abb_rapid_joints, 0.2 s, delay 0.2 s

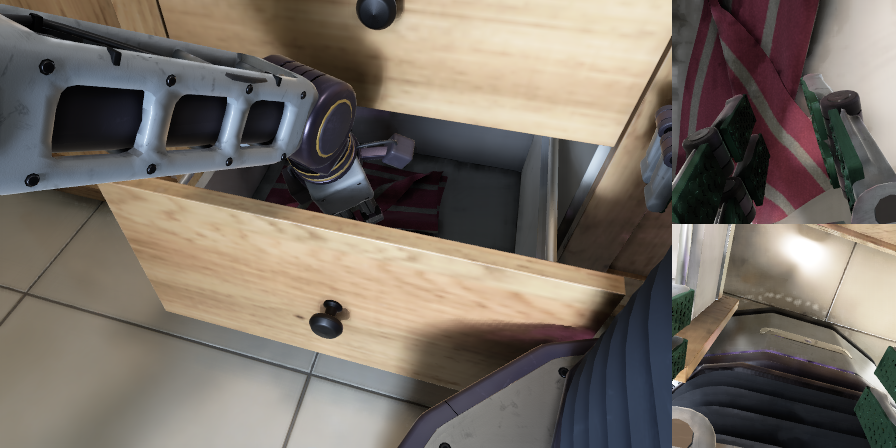R joints 27 16 -73 97 30 -90 72, 347 54 346, 0 0 -100, 0 -100 0, 112. L joints -10 38 -26 79 30 -30 -36, 434 372 169, 44 -9 -89, -74 -59 -31, 35. Torso joints 35. Camera 26 261 616, 62 21 -75, 29 -96 -2
T_ROB_R: MoveAbsJ [27.0,15.6,-73.5,97.1,30.1,-90.4,71.7], vmax, fine, tool0;
T_ROB_R: g_MoveTo 111.9;
T_ROB_L: MoveAbsJ [-9.7,37.6,-25.8,79.1,30.3,-29.6,-36.2], vmax, fine, tool0;
T_ROB_L: g_MoveTo 35.1;
Set_torso [34.6];

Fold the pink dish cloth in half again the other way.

T_ROB_R: MoveAbsJ [27.0,15.6,-73.4,97.2,30.2,-90.5,71.7], vmax, fine, tool0;
T_ROB_L: MoveAbsJ [-8.2,40.2,-24.8,75.9,49.6,-33.3,-38.9], vmax, fine, tool0;
